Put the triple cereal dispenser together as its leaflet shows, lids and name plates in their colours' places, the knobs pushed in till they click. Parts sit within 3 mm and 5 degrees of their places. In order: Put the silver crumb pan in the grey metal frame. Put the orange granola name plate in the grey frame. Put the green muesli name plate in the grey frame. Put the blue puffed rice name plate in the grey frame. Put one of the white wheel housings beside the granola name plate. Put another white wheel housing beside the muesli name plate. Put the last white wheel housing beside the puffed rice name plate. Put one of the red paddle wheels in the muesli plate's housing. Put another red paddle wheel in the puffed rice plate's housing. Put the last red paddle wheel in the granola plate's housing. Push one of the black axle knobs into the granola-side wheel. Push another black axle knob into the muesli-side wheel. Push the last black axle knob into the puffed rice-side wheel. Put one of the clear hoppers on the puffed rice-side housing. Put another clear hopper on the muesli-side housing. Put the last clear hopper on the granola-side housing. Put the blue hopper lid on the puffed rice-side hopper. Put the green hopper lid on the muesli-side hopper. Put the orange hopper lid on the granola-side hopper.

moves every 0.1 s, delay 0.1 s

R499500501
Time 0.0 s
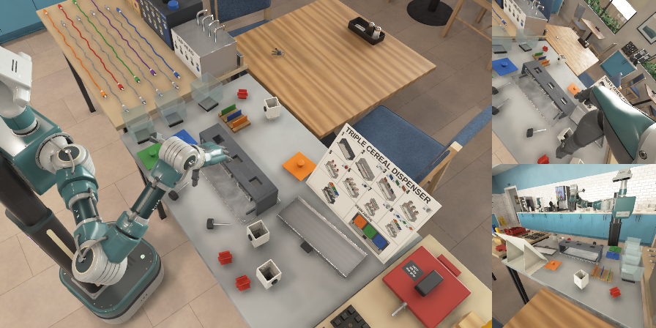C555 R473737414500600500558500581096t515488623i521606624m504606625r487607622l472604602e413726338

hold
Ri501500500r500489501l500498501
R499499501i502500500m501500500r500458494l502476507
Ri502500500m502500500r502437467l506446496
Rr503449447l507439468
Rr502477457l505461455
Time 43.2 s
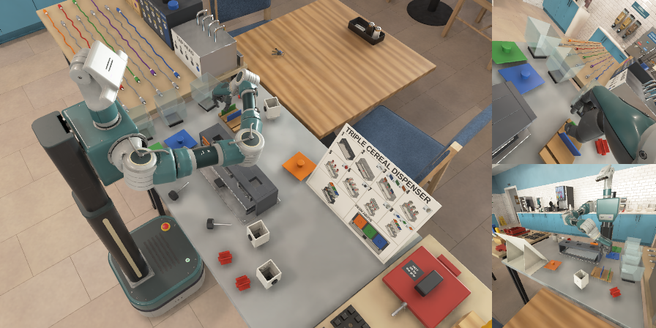C555 R475799537494600502418494557011t515528625i515565626m506544574r490540565l479539559e501750444

R508515537502525499500e491502518
R505515528501519499500e492501514
R503516519501513499500e493503511
R501515511501508499500
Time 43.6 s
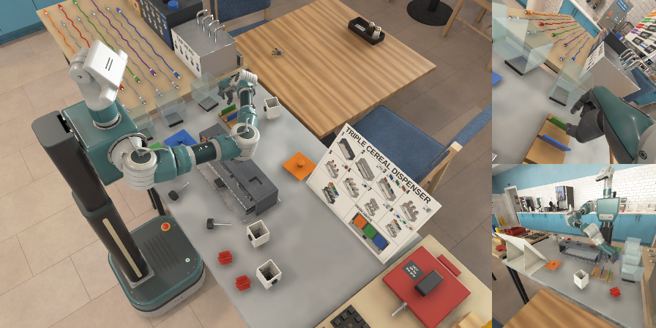C555 R478804552495600505442493581011t515528625i515565626m506544574r490540565l479539559e497750450

R500511505
R499506502
R499503500
hold
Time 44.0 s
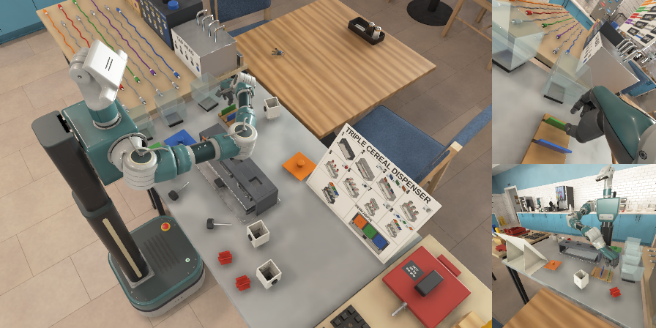C555 R479809556495600506448493585011t515528625i515565626m506544574r490540565l479539559e496752452

hold
hold
R498507500500499501500
R498515499501499501500
R498520499
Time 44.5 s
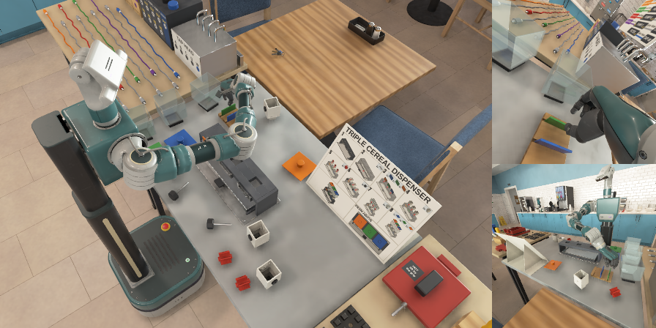C555 R479811555495600506447492585011t515528625i515565626m506544574r490540565l479539559e495755452

R500519500
R499517500
R499514500
R498508500
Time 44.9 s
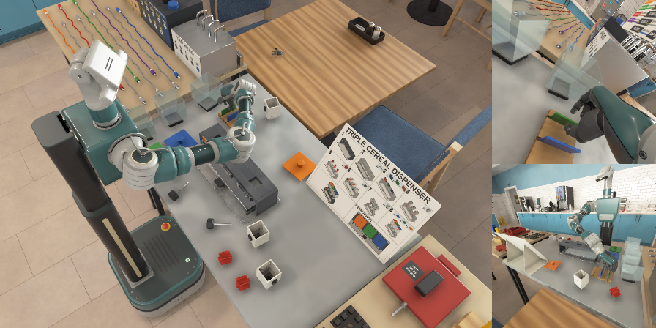C555 R479818555494600507447491584011t515528625i515565626m506544574r490540565l479539559e494758452

hold
hold
Rt500503500i500496500
Rt500505500i500494500
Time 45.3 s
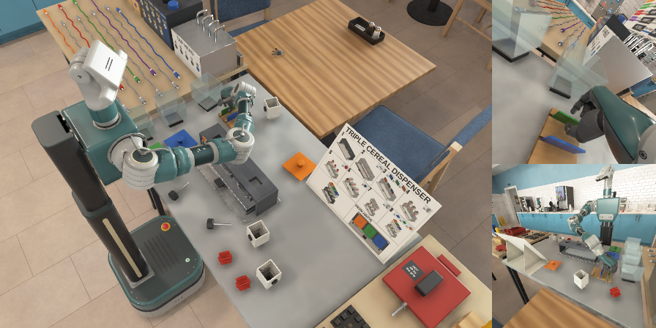C555 R479820555494600507447491584010t515529625i515564626m506543574r490540565l479539559e493759453

Rt500505500i500493500
Rt500505500i501493500
Rt500505500i501493500
Rt500505500i501493500
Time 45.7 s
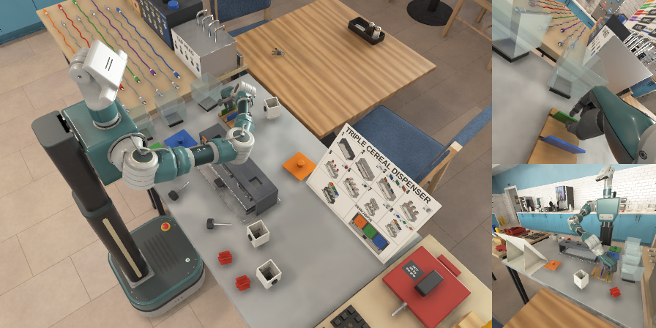C555 R479820555494600507447491584000t515535625i516556626m506543574r490540565l479539559e493759453

Rt500505500
hold
Rt500505498i501494498m500500499
Rm500500497r500500498l500500498
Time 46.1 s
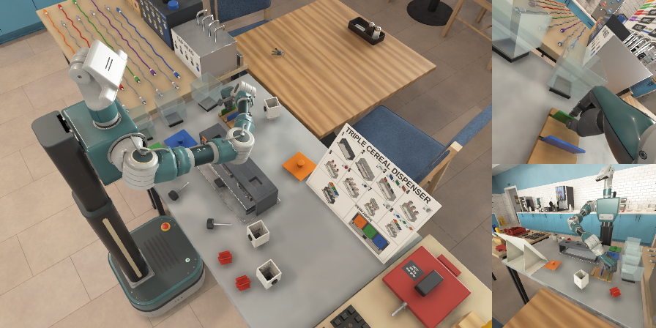C555 R479820555495600507447491584000t515537625i517552626m506543574r490540565l479539559e493759453

Rr500500497
Ri500497499m500500497l500500497
Rm500500497r500501498
hold
hold
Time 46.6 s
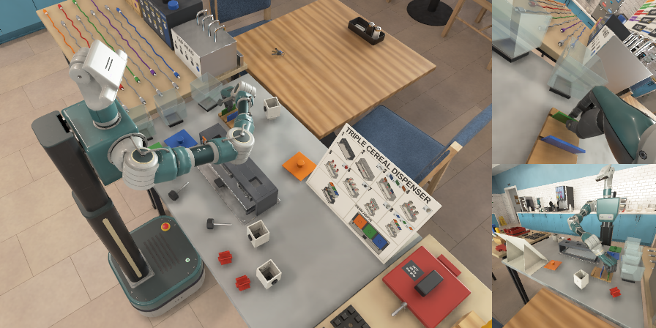C555 R479820555495600507447491584000t515535625i517550625m506544569r491541562l478539556e493759453

R499489500t501507498m500500499r499500499l500501499
R499478500
R499471500e506484499
R499476499e505486500
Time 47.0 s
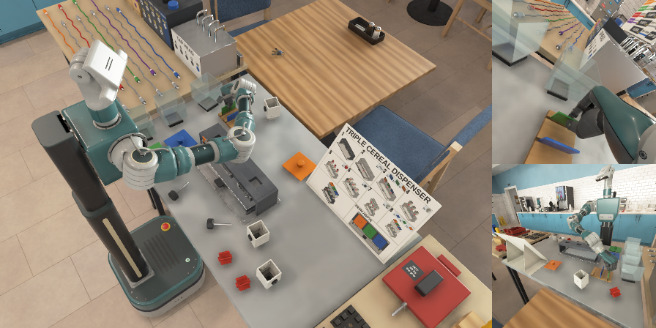C555 R479813555495600507447491584000t515535625i517550625m506544568r490541561l478540555e495756452

R499485500e503490501
R499494500
hold
hold
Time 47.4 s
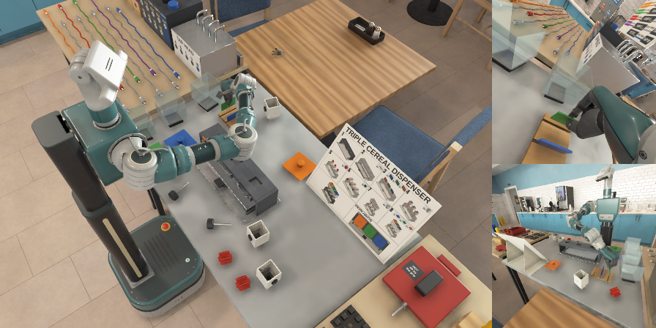C555 R479809555495600507447491584000t515536625i517550625m506544568r490541561l478540555e496753452

hold
R498489499
R498478496500498500500
R499463487500493500500
R499457474499487500500
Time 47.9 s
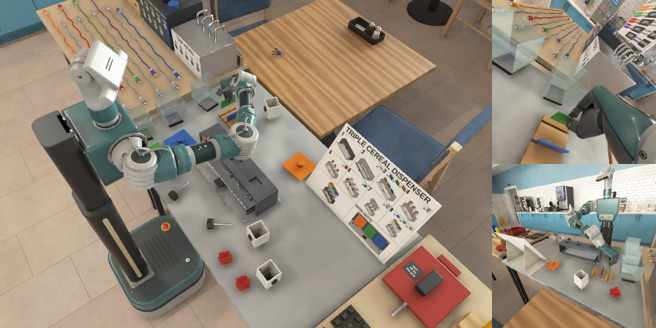C555 R479802553494600507444491582000t515536625i517550625m506544568r490541561l478540555e498750450

R499459458498480500500e514484476
R498469446498474501500e514489472
R499481438498470501500e513495469
R499489436497469501500e510500470
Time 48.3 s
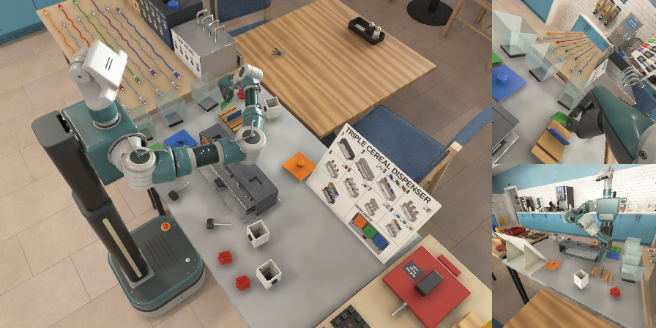C555 R479789534493600503421492560000t515536625i517550625m506544568r490541561l478540555e504745438

R498494435497468500500e509499471
R497496435497468500500
R498497435497467500500
R498496435497468500500
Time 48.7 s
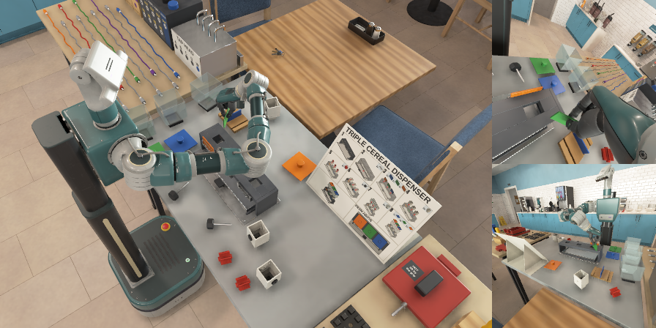C555 R480787508493600498403494522000t515536625i517550625m506544568r490541561l478540555e507745426

R498497435497468499500
R497497436497468499500e504494470
R497499437497468499500
R498500441497470499500
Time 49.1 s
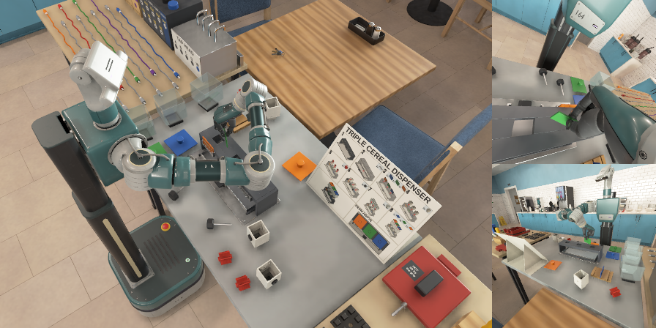C555 R480786482497600493402496479000t515536625i517550625m506544568r490541561l478540555e509743414

R498503449498475499500e500497474
R498506458498479499500e500491478
R498510471498485499500e500491485
R498512481498490500500e500493491
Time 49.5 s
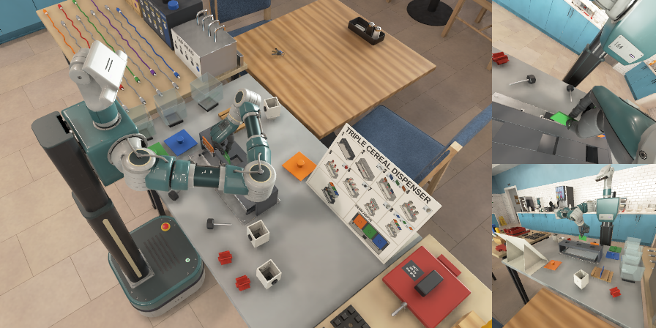C555 R480787466501600492412497453000t515536625i517550625m506544568r490541561l478540555e509742406

R498511491e500495496
R498508497e500495499
Re500497500
R499501501
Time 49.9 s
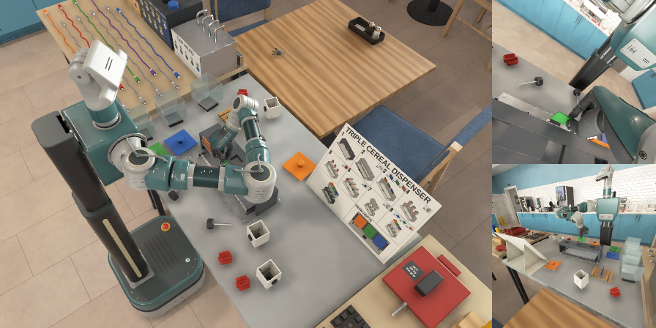C555 R480791462501600491415496448000t515536625i517550625m506544568r490541561l478540555e509739404

hold
R499500500
hold
R499501500501500500500
R499503500501501500500
R500505500501501501500
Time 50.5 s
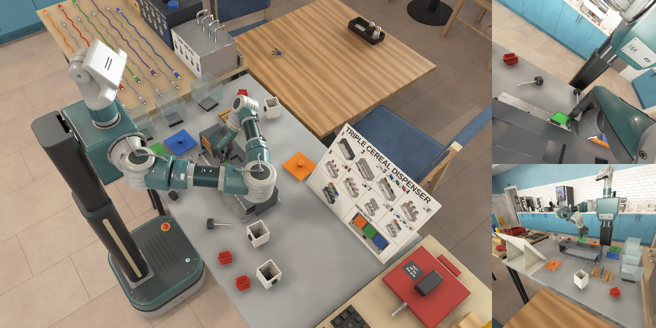C555 R480792462501600491415496448000t515536625i517550625m506544568r490541561l478540555e509739404

R500505501
R501504502
R501502502
R501502502
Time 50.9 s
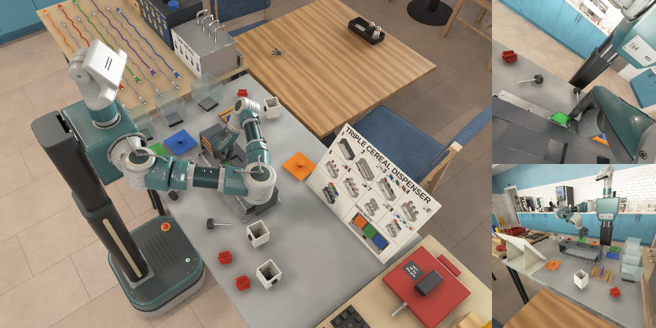C555 R481794463500600492414496449000t515536625i517550625m506544568r490541561l478540555e509740404

R500503501
R498504501
R497503502
R497504502501500500500
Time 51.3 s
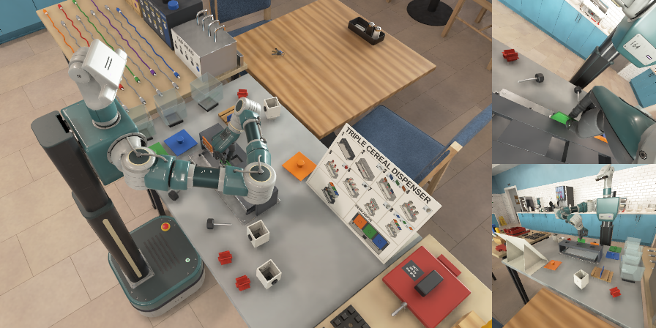C555 R481795463500600492414496449000t515536625i517550625m506544568r490541561l478540555e509741404

R499505500503500501500
R500508497504500502500
R500510496504500503500
R499510497503500502500
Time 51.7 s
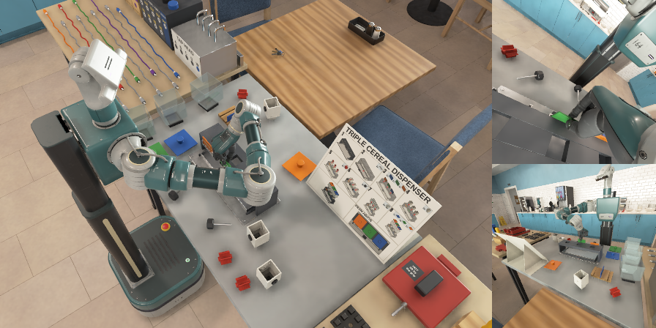C555 R481798463498600495414496449000t515536625i517550625m506544568r490541561l478540555e509743401

R499507499
R498504500
hold
hold
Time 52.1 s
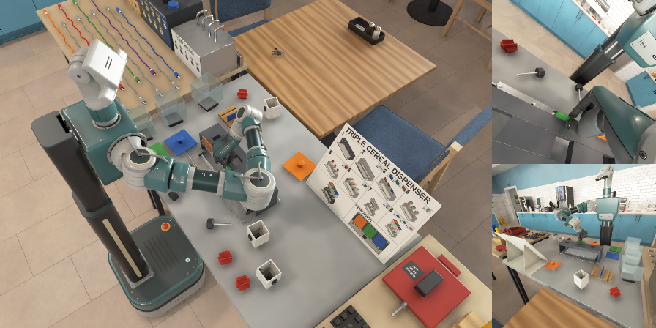C555 R481800463496600498414496449000t516536625i517551625m506544568r490541561l478540555e508744401

R499501500t500503499i500499500
Rt499500500i500501500
Rt500499500
Rt500498500i500501500
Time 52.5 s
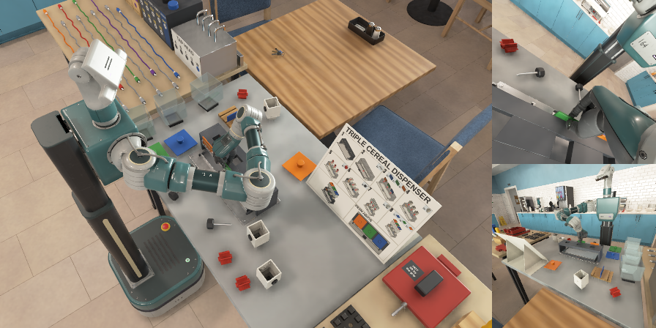C555 R481800463497600498414496449000t515536625i516552626m506544568r490541561l478540555e508744401

Rt500497500i500501500
Rt500496500i500502500
Rt500489500i499511500m500500502r500500502l500500501
Rt500488500m500500504l501499503
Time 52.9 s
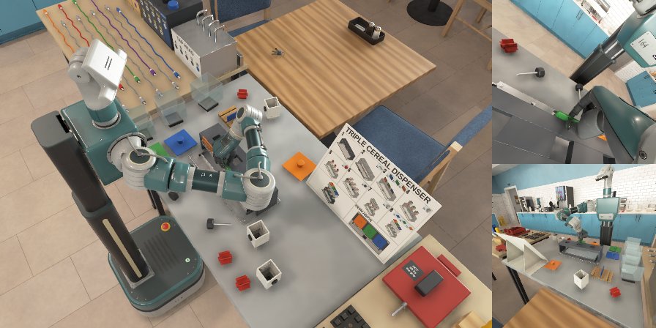C555 R481800463496600498414496449001t515533624i516556626m506544569r490541561l478540555e508744401

Rt500488500i499508500m500500505
Rt499491501m500500502r500500502l501499503
R499495500m500500502r500500502
R499486500r500500502
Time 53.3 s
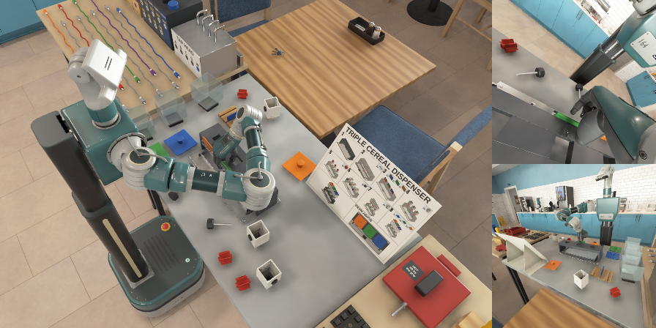C555 R481800462496600498414496449016t515522624i516563626m506544573r490541564l479539559e508744401

R499477504500502500500t500499500i500502500
R499472509500505500500t500505500e502487503
R500477522500511500500t500507500e502490511
R502490537500520501500i499501500e502496519
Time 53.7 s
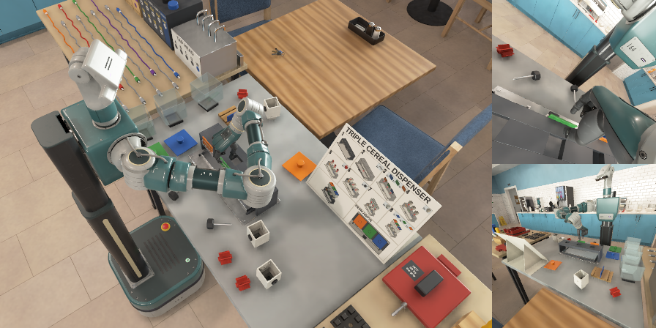C555 R481790466496600498411496455015t515525625i516565626m506544574r490541565l479539559e509739402

R503502550500527501500t500504500
R504507557500531500500
R503508560500532500500
R503509561500533500500e498507527
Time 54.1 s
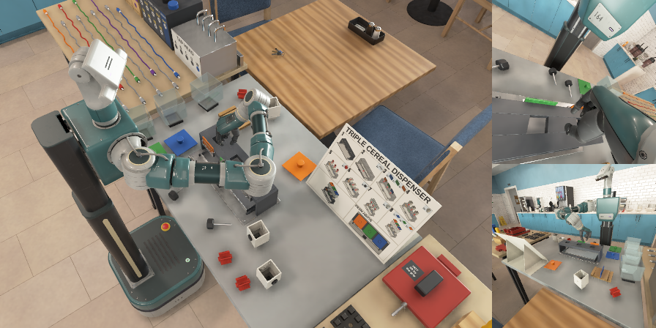C555 R482792488495600499400494493011t515528625i515565626m506544574r490541565l479539559e509742413

R503510560501533500500e498504527
R503510560501533500500
R503510560501533500500
R503510561501533500500
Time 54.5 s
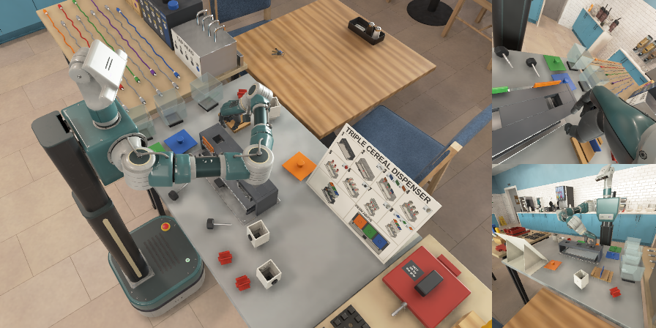C555 R484796512494600501407494537011t515528625i515565626m506544574r490541565l479539559e508743425

R503511560502532500500
R503513559502532499500e492502530
R503514553501529499500e491501529
R502514546501525499500e491500527
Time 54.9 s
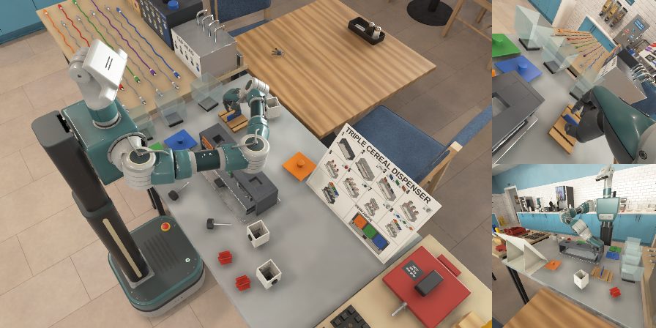C555 R485801535495600504431494572011t515528625i515565626m506544574r490541565l479539559e504744437

R501516535501519500500
R501515524502513499500
R500515513501508499500
R499511506
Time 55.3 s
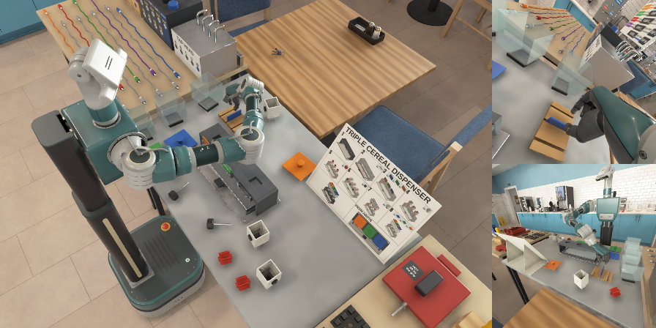C555 R486807546495600505447493584011t515528625i515565626m506544574r490541565l479539559e501746443

R499507502
R499503500
hold
hold
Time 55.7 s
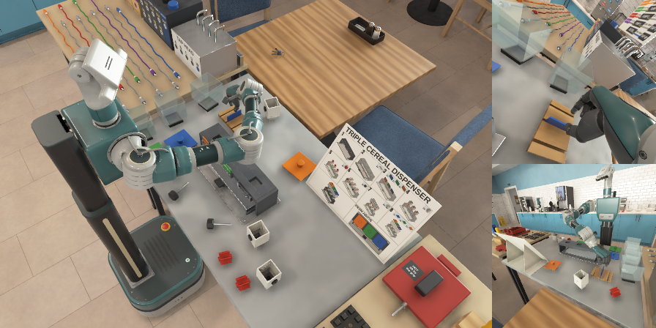C555 R486809546496600506447493585011t515528625i515565626m506544574r490541565l479539559e501747444

hold
R499508500
R499515500
R499520500501499501500
R499519500
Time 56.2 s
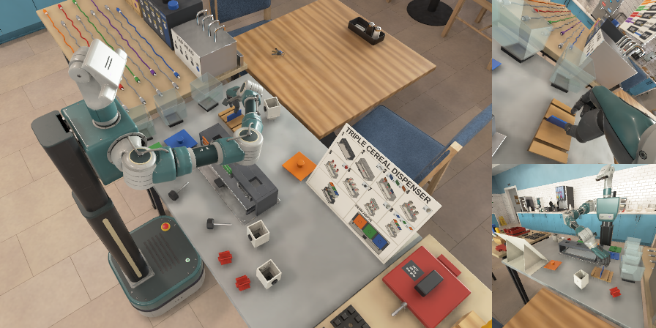C555 R486812546496600505447493585011t515528625i515565626m506544574r490541565l479539559e501749444

R498518500
R498514500
R498508500
R499503500
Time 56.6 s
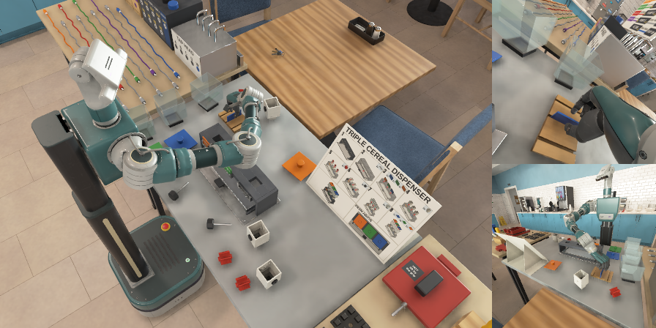C555 R486819546494600506447492584011t515528625i515565626m506544574r490541565l479539559e499755444

hold
Rt500503500i500496500
Rt500505500i501494500
Rt500505500i501494500
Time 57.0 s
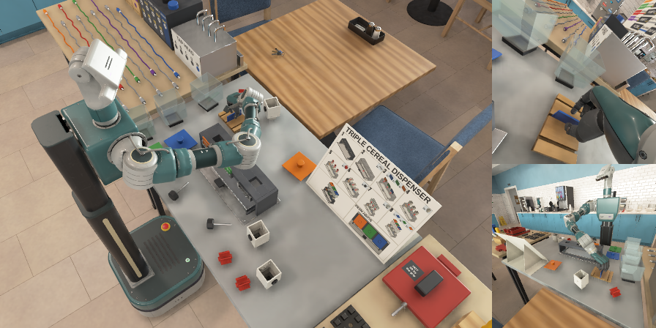C555 R486820546495600507447492584007t515531625i515562626m506544574r490541565l479539559e499755444

Rt500505500i501494500
Rt500505500i501494500
Rt500505500i501494500
Rt500505500i501494500
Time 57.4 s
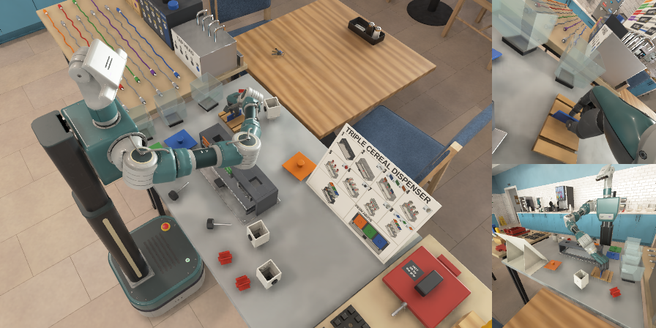C555 R486820546495600507447492584000t515537625i517555626m506544574r490541565l479539559e499755444

Rt500506500
Rt500503498i500495498
Rt500505498i500495498m500500498r500500498l500501498
Rm500500497r500500497
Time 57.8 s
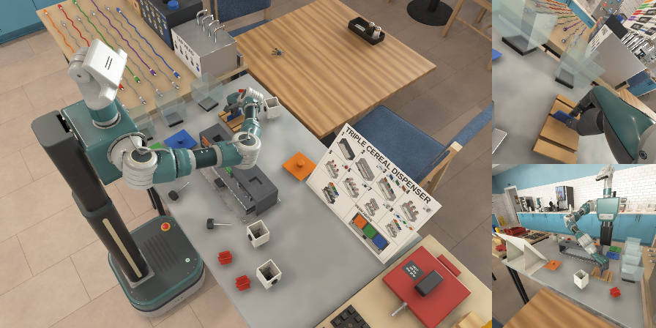C555 R486820546495600507447492584000t515536625i517551625m506544574r490541565l479539559e499755444

Ri500498499m500500497l500500497
Rt501507498i500499499m500500497r500500497l500500498
hold
hold
R498489500e502491501
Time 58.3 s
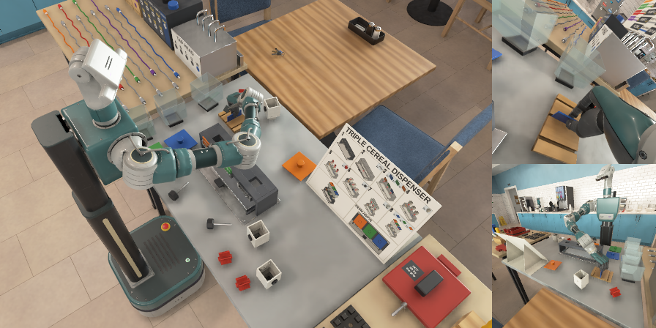C555 R486820546495600507447492584000t515536625i517551625m506544569r490541561l478540556e499755444

R498478500
R499471501
R499476500
R499484500
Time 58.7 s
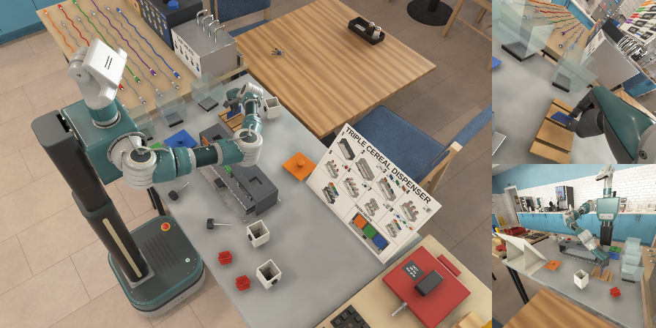C555 R486811546495600507447492584000t515536625i517551625m506544569r490541561l478540556e501749444

hold
hold
hold
R499488499
R499475495499498500500
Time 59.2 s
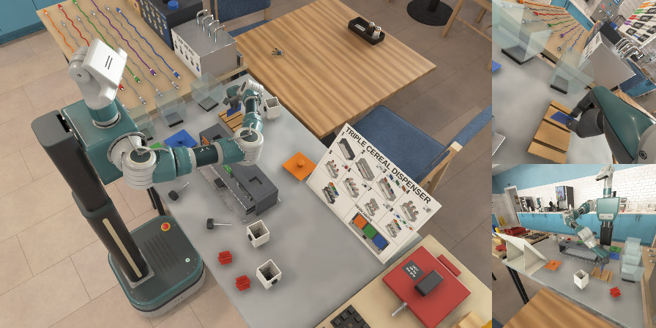C555 R486808546494600506447492584000t515536625i517551625m506544569r490541561l478540556e501748443

R501460483499493500500e509478487
R502455469499487500500
R505459451499481500500
R505470438498475500500
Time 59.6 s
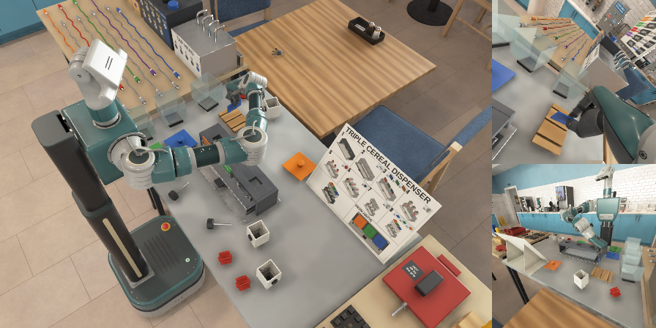C555 R487792535494600505434493575000t515536625i517551625m506544569r490541561l478540556e506740435

R506483430497471500500e509497461
R506491428497469501500e507497464
R506496427497469501500e505498463
R506497427497469500500e503499463
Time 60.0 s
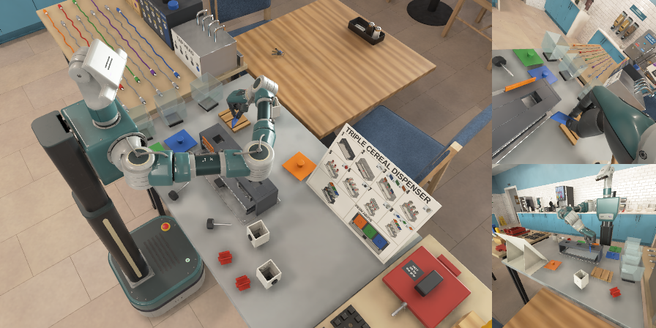C555 R490787510493600500413494548000t515536625i517551625m506544569r490541561l478540556e509739422

R506496427497470499500e501499463
R506497427497469499500e500497465
R506497427497469500500e498497462
R506497427497469500500e496495461
